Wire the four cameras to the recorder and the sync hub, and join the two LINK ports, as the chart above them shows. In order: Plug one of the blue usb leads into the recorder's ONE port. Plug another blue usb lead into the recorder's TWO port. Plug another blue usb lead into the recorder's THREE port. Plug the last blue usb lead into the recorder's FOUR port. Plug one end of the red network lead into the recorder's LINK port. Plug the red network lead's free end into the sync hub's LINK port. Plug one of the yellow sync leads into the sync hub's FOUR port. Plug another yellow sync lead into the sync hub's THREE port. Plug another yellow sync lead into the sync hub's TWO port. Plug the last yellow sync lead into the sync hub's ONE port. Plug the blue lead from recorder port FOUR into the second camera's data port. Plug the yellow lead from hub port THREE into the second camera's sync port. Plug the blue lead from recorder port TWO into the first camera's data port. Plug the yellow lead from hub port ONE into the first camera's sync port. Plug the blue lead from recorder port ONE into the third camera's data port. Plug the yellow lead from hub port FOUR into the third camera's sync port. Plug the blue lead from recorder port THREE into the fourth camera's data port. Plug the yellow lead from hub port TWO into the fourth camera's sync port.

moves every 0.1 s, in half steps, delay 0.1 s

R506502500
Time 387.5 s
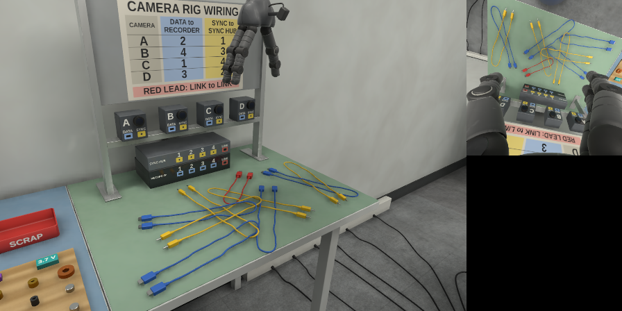C522 R518526460500600501431501428152t500408677i515590678m485590678e632430481

B501503499
B503511495
B507522489
B511533483
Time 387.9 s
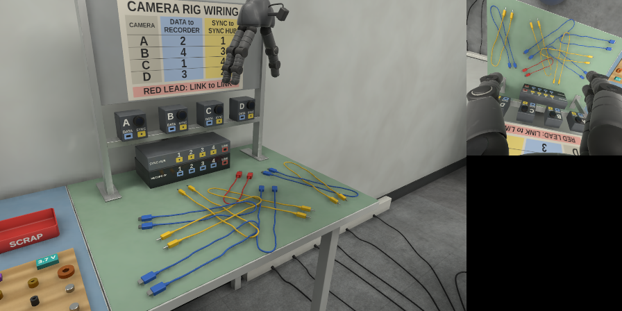C522 R518526460500600501430500429152t500408677i515590678m485590678e629430479

B512541480
R471512506 B513549478
B517556475
B520562472
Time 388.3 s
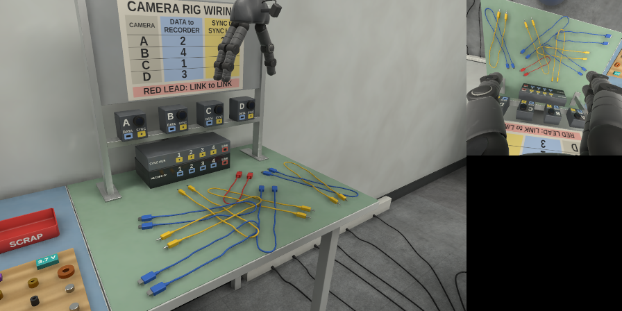C522 R508526458500600500425500434152t500408677i515590678m485590678e614433468

B520564471
B519564470
B519561471
B518557474
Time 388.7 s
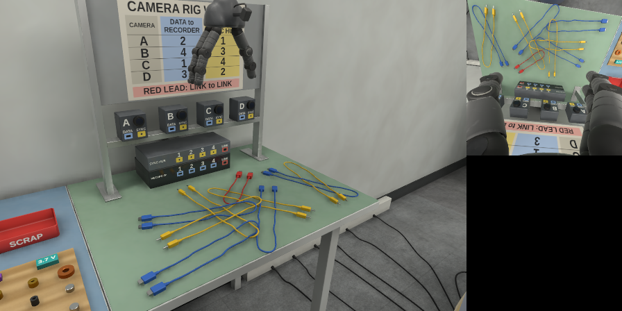C522 R496526457500600501420501441152t500408677i515590678m485590678e605432458

B516553476
B513546479
B511537483
B508527488
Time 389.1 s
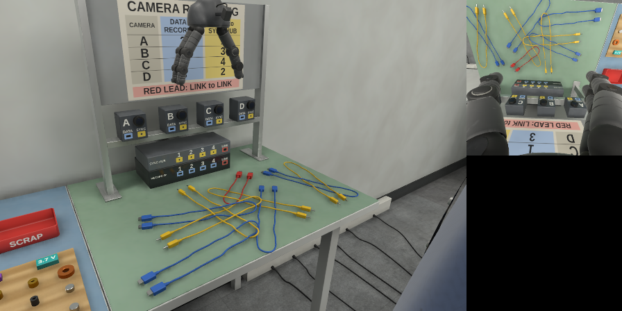C522 R487526457500600501416501446152t500408677i515590678m485590678e596432451

B504515493
hold
hold
hold
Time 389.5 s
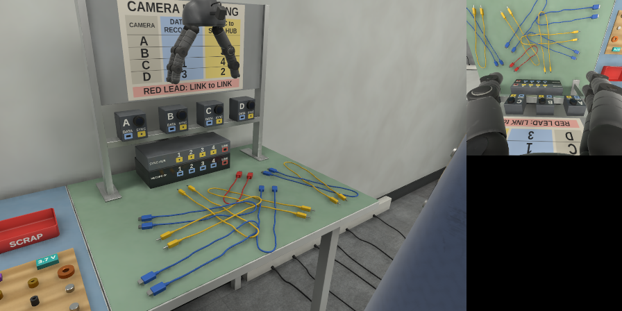C522 R486526457500600501415500447152t500408677i515590678m485590678e594432450

hold
hold
hold
hold
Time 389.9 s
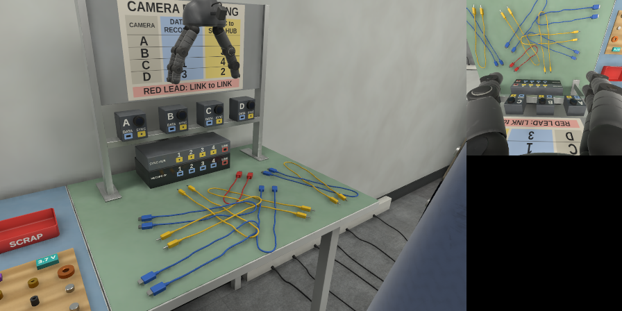C522 R486526457500600501415501447152t500408677i515590678m485590678e593432450

hold
E497499
E488494
E480490
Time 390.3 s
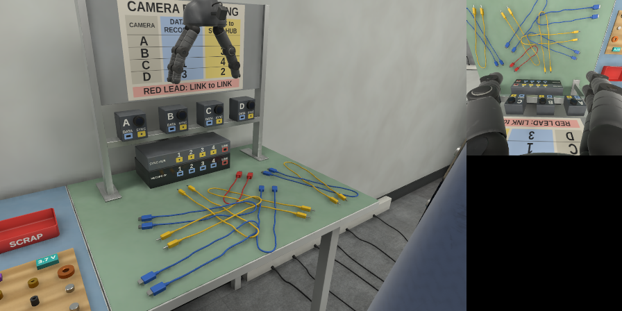C522 R486526457500600501415500447152t500408677i515590678m485590678e594432450

E480490
hold
hold
hold
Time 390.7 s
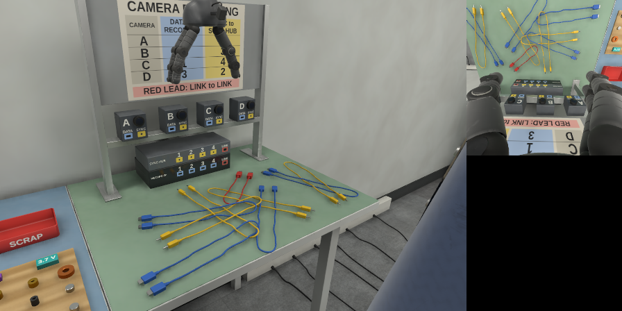C522 R486526457500600501415500447152t500408677i515590678m485590678e594432450

hold
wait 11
R495524502t500501500i500499500m500499500e494494495
R490552508502498501500t500510500i500490500m500490500e488490492
R484574515503496503500t500512500i500488500m500488500e485514504
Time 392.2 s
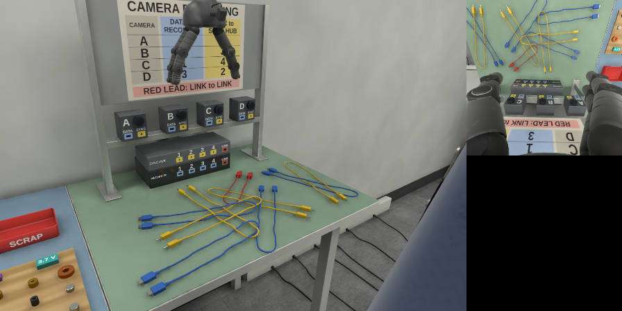C522 R485530458500600501415501447152t500409677i515589678m485589678e592431449

R479590521505496504500t500511499i500489499m500489499e485542518
R479602528504496506500t500508499i500490499m500490499e484562526
R475608530506494507500t500507500i500489500m500489500e483570527
R473610534507494508500t500506500i500488500m500488500e483574527
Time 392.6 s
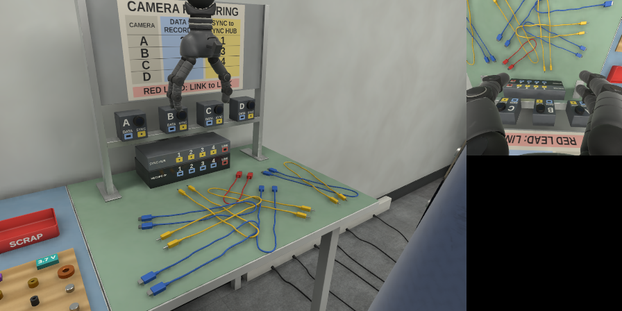C522 R481550464498600503417500444127t500424676i515573678m485573678e588441453

R472610533507494508500t500506500i500488500m500488500e482574525
R473610530507492510500t500507500i500488500m500488500e483574523
R476614529507492510500t500508500i500488500m500488500e484576521
R479612528507494508500t500509500i500488500m500488500
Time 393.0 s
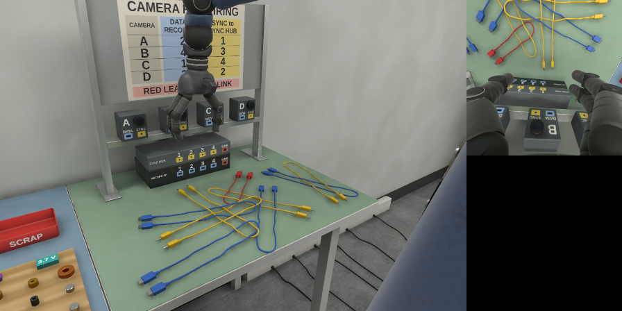C522 R475575471493600506420498440104t500432677i515558678m485558678e583455457

R480612524506494507500t500509500i500488497m500488497
R483604518506496507500t500509500i500488491m500488491
R488592512504496506500t500509500i500487485m500487485e487562509
R492574507t500509500i500488486m500488486
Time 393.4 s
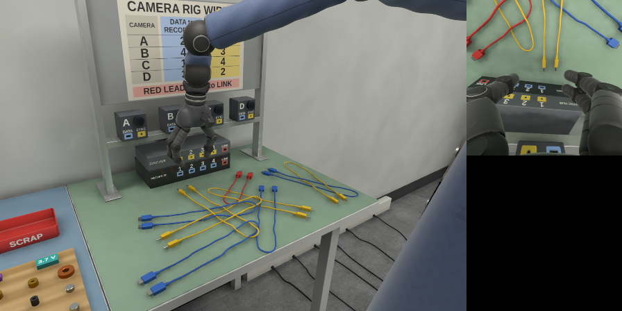C522 R471599477489599509423497437076t500443677i515542672m485542672e579470459

R494554504503500503500t500511494i500489491m500489491
R497532501t500512489i500490496m500490496
R498508499t500512485i500494499m500494499
Rt500513488i500495500m500495500
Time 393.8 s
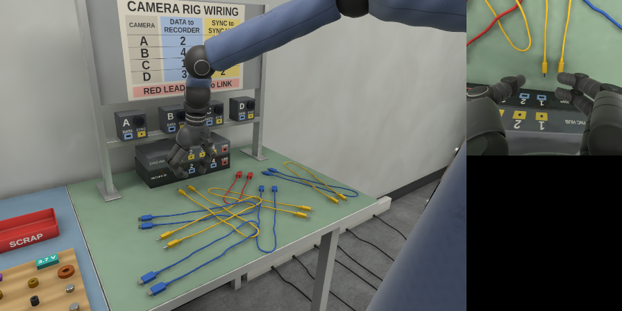C522 R470609478488599510423496436047t500458669i515528660m485528660e578475460

Rt500510493i500495500m500495500
Rt500507497
Rt500505499
Rt500505500
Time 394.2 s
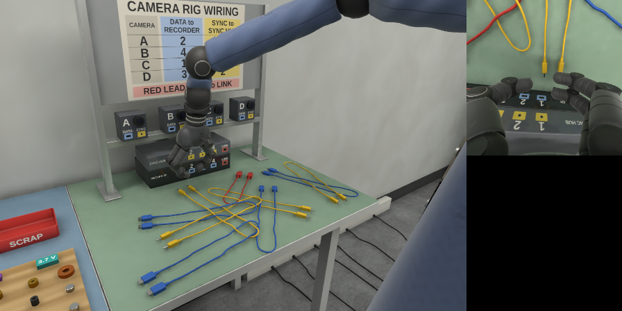C522 R470609478487599510423496436030t500470659i515523660m485523660e578475460

Rt500503500
Rt500505499i500497499m500497499
Rt500501500i500499500m500499500
R500496496t500504499i500496499m500496499
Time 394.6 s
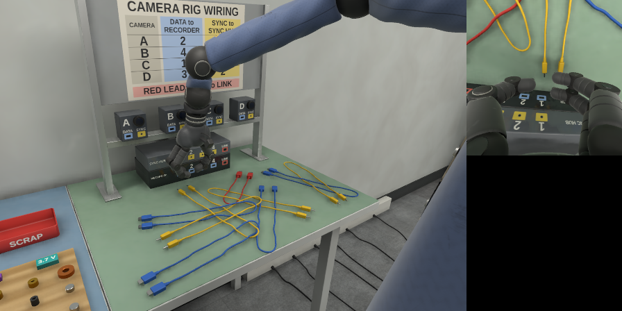C522 R470609478487599510423496436023t500475658i515521660m485521660e578475460

R498494495t500501500i500501500m500501500
hold
hold
hold
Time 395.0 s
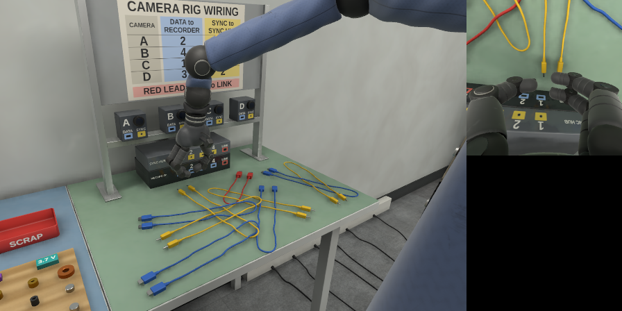C522 R470608478487599510423496436022t500477658i515521660m485521660e578475460

R508518488500494500500
R515540482500490500500
R514552484500492500500
R508550488500496500500e495530502
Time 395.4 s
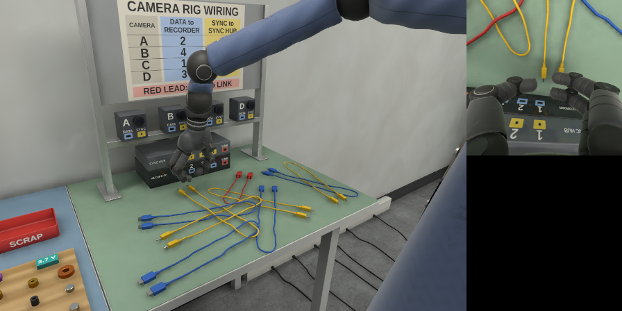C522 R472614476487599509426497433022t500477658i515522660m485522660e579480461

R504544491
R500530496
R499514497
hold
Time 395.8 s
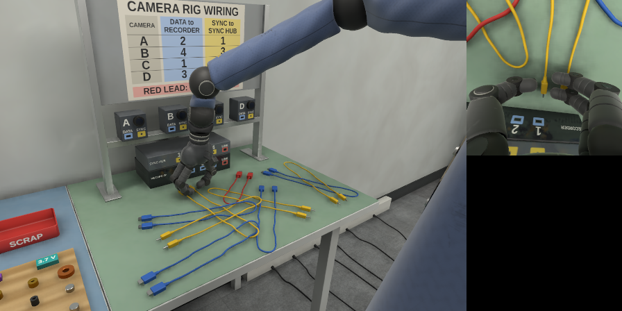C522 R472623475487599509427496432022t500477658i515521659m485520658e578483461

Rm500501502
Ri500501501m500502502
hold
Rm500502502
Rm500502503
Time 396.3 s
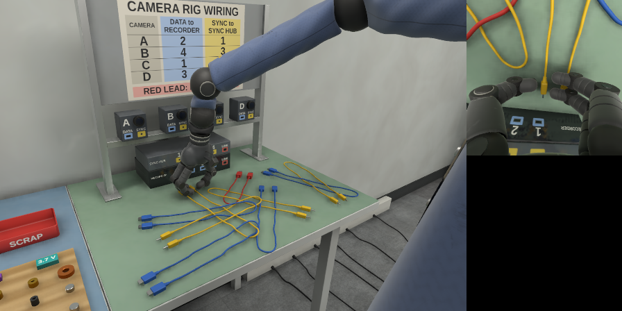C522 R472623475486599509427496432022t500477658i515522660m485521659e579483461

hold
Ri500501501m500503503
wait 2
R502500496t500505500i500495500m500496501
R502496495
R502496495i500495500m500495500
Rt500503501i500495500m500495500
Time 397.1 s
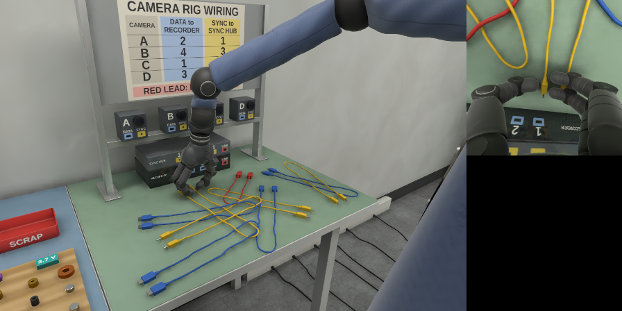C522 R473622475486599509427496432015t500481658i515518660m485518660e579483461

Rt500503501i500495500m500495500
Rt500503500i500495500m500495500
Rt500504500i500495500m500495500
Rt500499500i500495500m500500499
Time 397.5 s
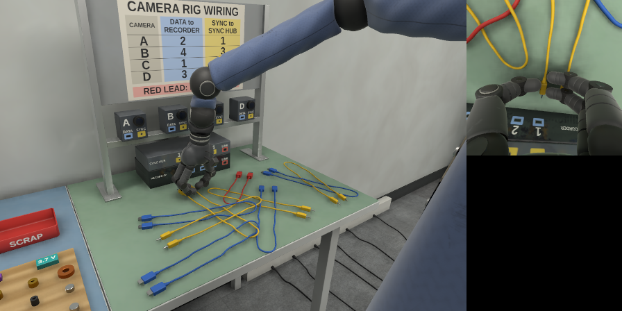C522 R473622474487599509427496432006t500484659i515512660m485513661e579483461

Ri500494499
Rt500499499i500494499
Ri500494499
Rt500504498i500498498m500498499
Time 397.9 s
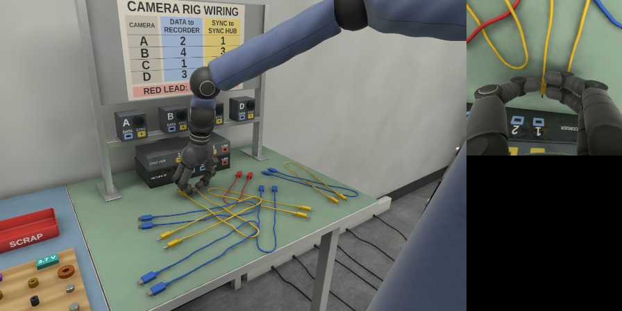C522 R473622474487599509427496432005t500482659i515508661m485513660e579483461

Rt500510495i500494496m500493497
Rt500513493i500492494m500491496
hold
Rt500512493i500490494m500491496
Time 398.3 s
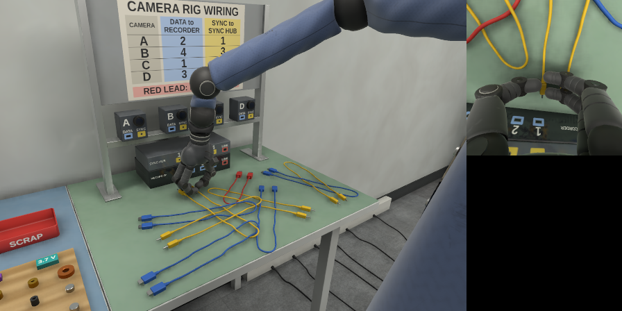C522 R473622474487599509427496432003t500484658i515508661m485512659e579483461

R499494497
R499488497t500513493
R502480496i500489493m500490495
R503472493t500514492i500488493m500489495
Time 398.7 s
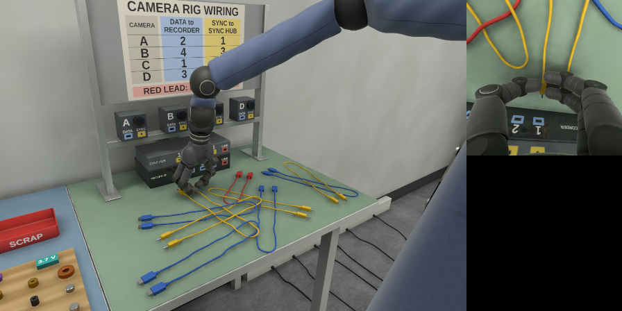C522 R473621474487599509427496432003t500485659i515508661m485512660e579482461

R505464489
R503464488
R502476492
hold
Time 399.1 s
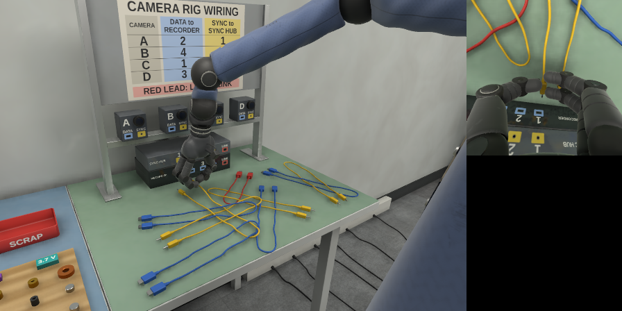C522 R474615473487599509427496432003t500485659i515508661m485512660e581478461

hold
Rt500515491i500487492m500488494
hold
R501492489500498500500i500486491m500487493
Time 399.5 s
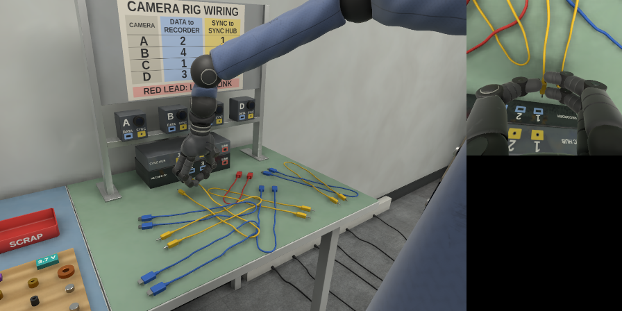C522 R474614473487599509427496432003t500485659i515508661m485512660e581478461

R503484470500496500500t500516490
R497478454502488501500i500485491e495482496
R479480444500470500500m500486493
R457486441501452498500t500517489m500486492
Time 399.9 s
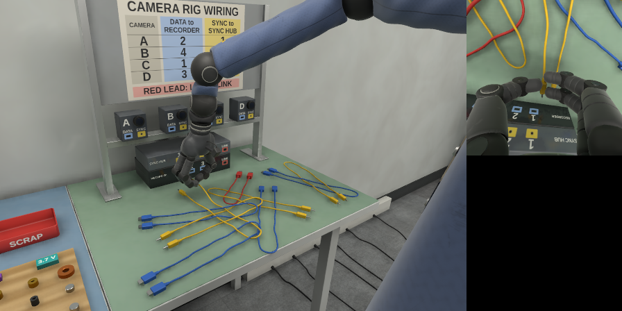C522 R473611466486599509432496427003t500485659i515508662m485512660e580474460

R441496442501438498500i500484490
R431502449500432500500m500485492e435494474
R432510456500436500500e429502472
R436518462500448500500e431514473
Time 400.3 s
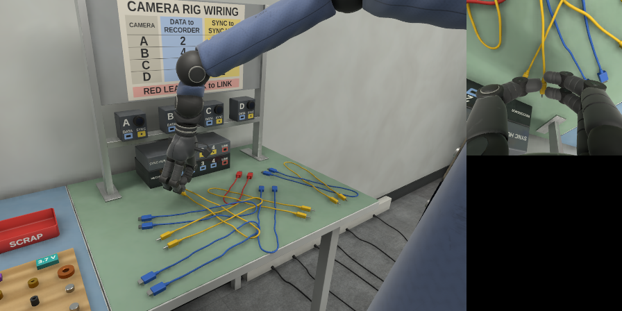C522 R460611455485599502472497404002t500485659i515508662m485512661e567472455

R442530467499466502500e440528477
R454538475499484502500e452532480
R474538484e468534488
R488528492e482534496
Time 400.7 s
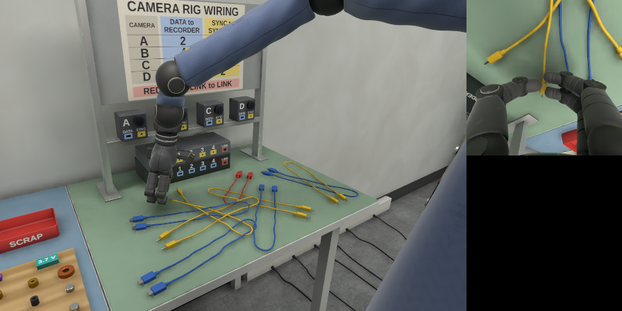C522 R449619449485599497493496400002t500485659i515508662m485512661e556477450

R496512498502500501500e494518499
R499502497
hold
hold
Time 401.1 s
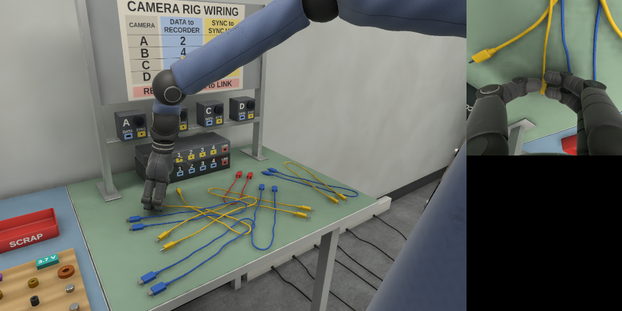C522 R448622448484599498493497400002t500485659i515508662m485512661e555479450

hold
Rt500518489
Rt500514491i500489492m500490494
Rt500503497i500502496m500500497
Rt500493500i500511498m500508499
Rt500491500i500512499m500510500
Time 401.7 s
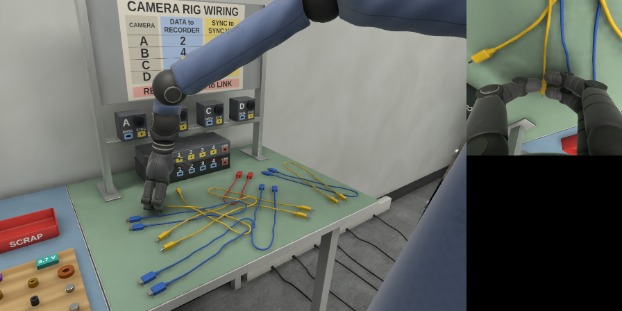C522 R448622448484599498493497400005t500485658i515511659m485514659e555479450

Rt500491501i500512501m500509501
Rt500496500i500506501m500504501
Rm500501500
hold
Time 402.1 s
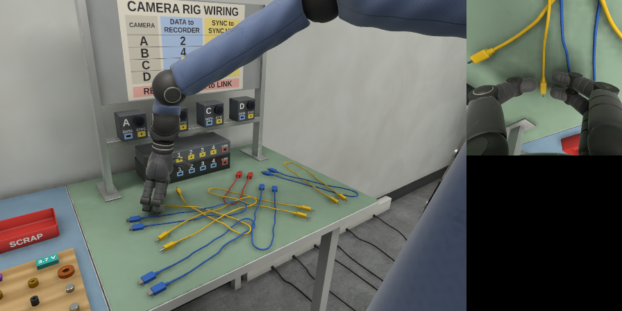C522 R448622448484599498493497400023t500476659i515522660m485522660e555479450

Rt500501500
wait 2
R503472503
R507448510500502500500
R510444518500520500500
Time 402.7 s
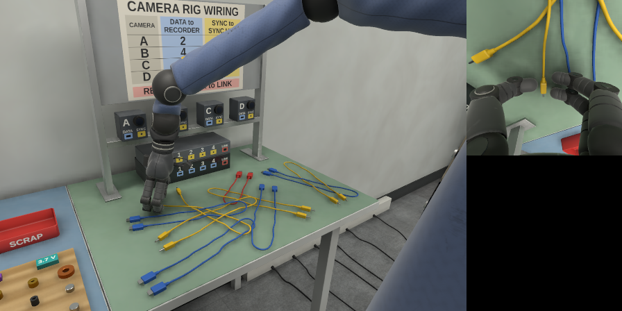C522 R449618449484599498493497400022t500477659i515522660m485522660e557475451

R512458521500538500500
R517468530500556500500e523504513
R519472535500568500500e521506512
R522480539500574500500e519512511
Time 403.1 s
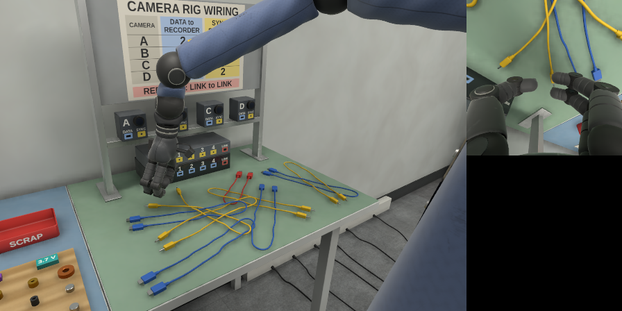C522 R451611454484599502468497405022t500477659i515522660m485522660e562474453

R523486541500576500500e511522509
R523492541501570498500e506526507
R522494539501562498500e506520505
R523502537500546500500
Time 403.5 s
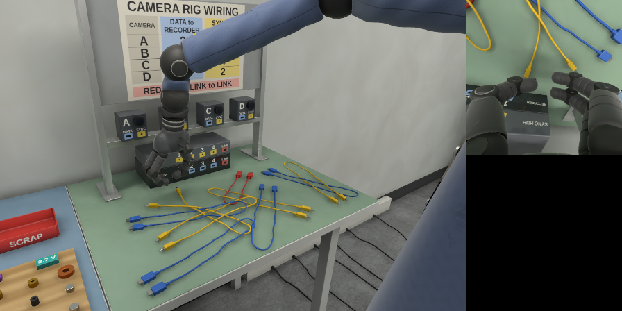C522 R457608465488599511419497441022t500477659i515522660m485522660e567477456

R520504533500528500500
R512504521501514498500
hold
hold
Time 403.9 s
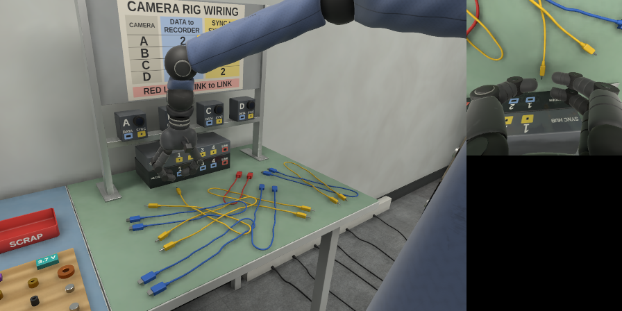C522 R461609471490599512410496457022t500477659i515522660m485522660e568479457

hold
hold
R502518490500502500500
R505540485500504500500
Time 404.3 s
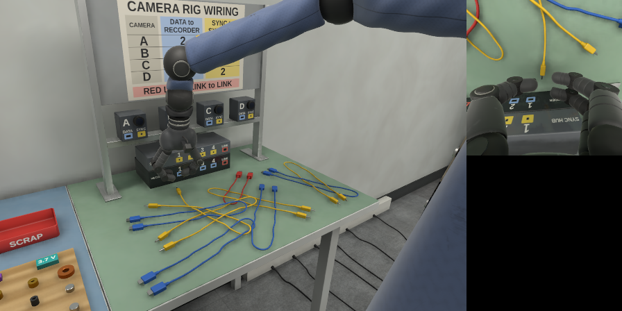C522 R461609471491599513410497457022t500477659i515522660m485522660e568480457

R504552486500504500500
R502550490e487536499
R501540494e492526498
R500526496
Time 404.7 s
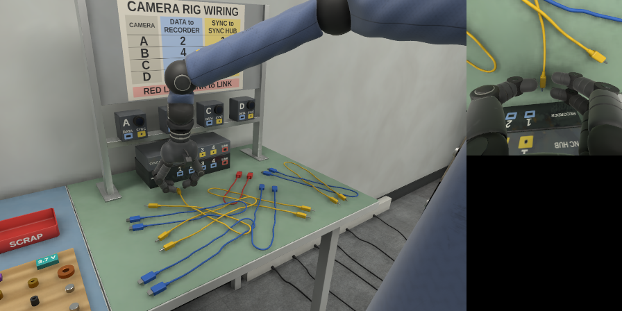C522 R461620469491599513409497459022t500477659i515522660m485522660e566487457

R502514496
hold
hold
hold
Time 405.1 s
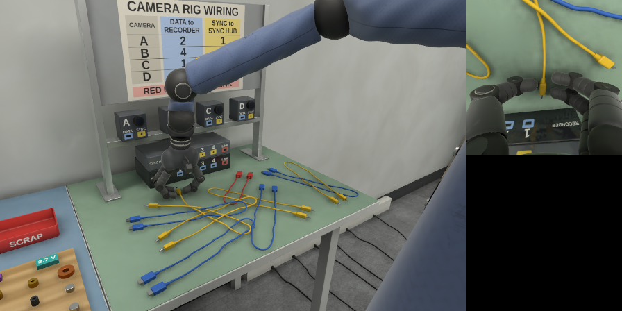C522 R462623469491599513409497459022t500477659i515521660m485522660e566488457

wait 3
R499498497t500505500i500495500m500495500
R499496497
Ri500495500m500495500
Rt500503500i500495500m500495500
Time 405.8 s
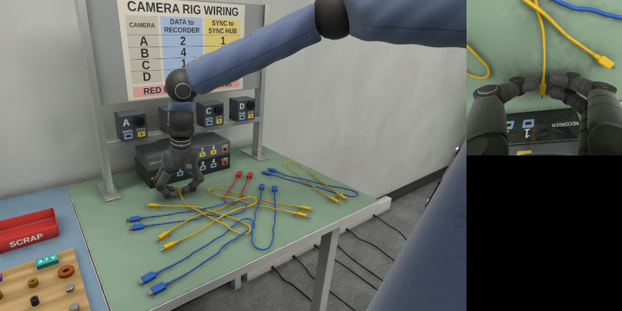C522 R462623469491599513409497459013t500482659i515517660m485517660e566488457

Rt500503500i500495500m500495500
Rt500503500i500495500m500495500
Rt500499500i500495500m500499500
Ri500495500
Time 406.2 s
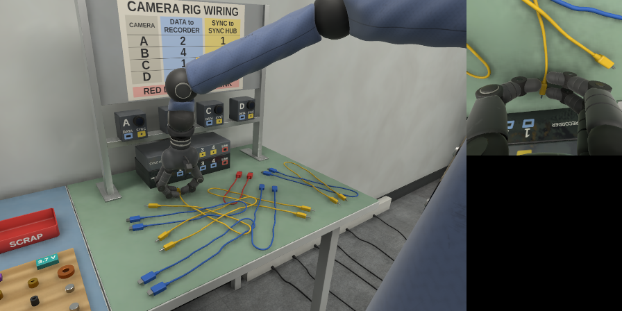C522 R461623469491599513409497459007t500483659i515512660m485513661e566488457

Ri500495500
Ri500495500
Rt500502499i500499499m500499499
Rt500508496i500496497m500494497
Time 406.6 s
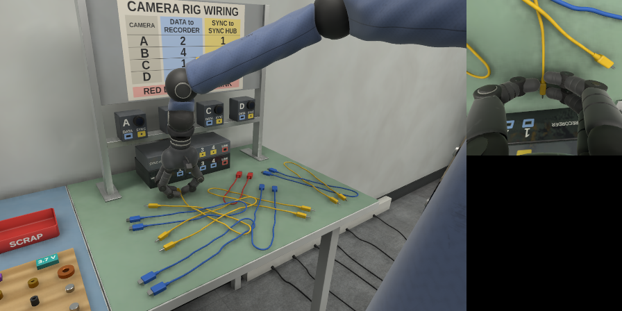C522 R461623469491599513409497459007t500481659i515508661m485514660e566488457

Rt500514493i500491494m500490495
Rt500517490i500487492m500487493
Rm500487493
R501498498t500516490
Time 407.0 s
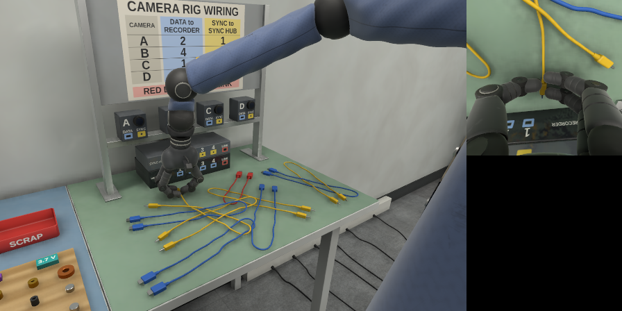C522 R461622469491599513409497459003t500484659i515508660m485512659e566488457

R501494498
R499490497i500487493
R501480494t500516490
R504472491
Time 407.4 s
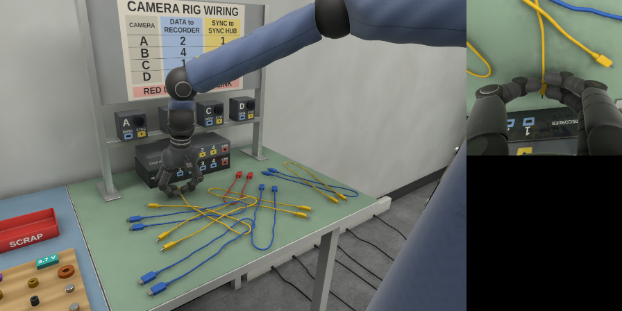C522 R462621468491599513409497459003t500485659i515508660m485512660e567487457

R505464489
R505464489
R503474493
hold
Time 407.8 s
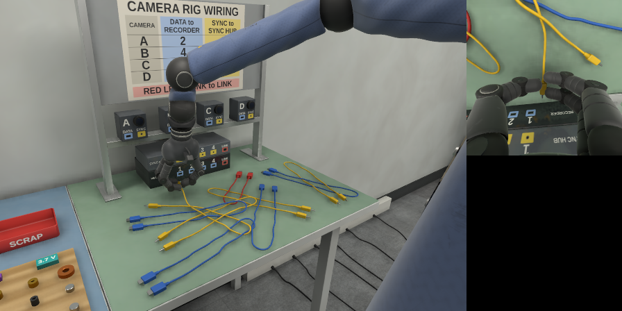C522 R463614467491599513409497459003t500485659i515508660m485512660e569483457

hold
R499500497
R499498497
hold
